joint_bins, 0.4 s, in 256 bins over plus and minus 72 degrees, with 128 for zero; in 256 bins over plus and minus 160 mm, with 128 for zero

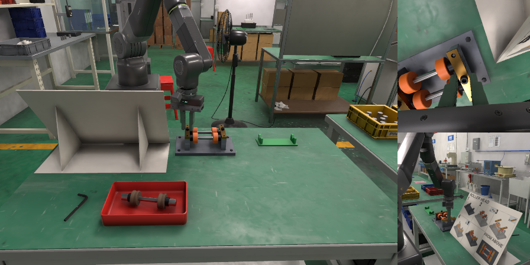R joints -35 50 92 0 38 -121, 492 226 87, 0 0 -100, -41 -91 0, 19. Torso joints 532. Base. Camera 1335 141 504, -88 13 -46, 14 99 2

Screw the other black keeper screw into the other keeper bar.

128 128 128 128 128 128 1 128 128 128 128
